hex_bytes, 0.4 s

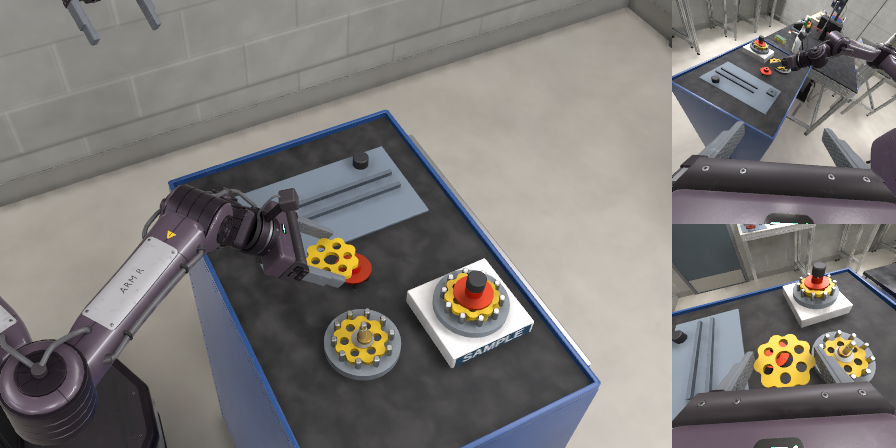R 0 959 727, 77 62 16, 20 0 -98, 83. L -344 785 1068, 50 54 -68, -67 -26 -69, 110. Base. Camera 1055, 1 77 64, 100 -1 0

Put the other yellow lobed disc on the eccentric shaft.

7E2AF27F878380C864567801804803800800800000800800800
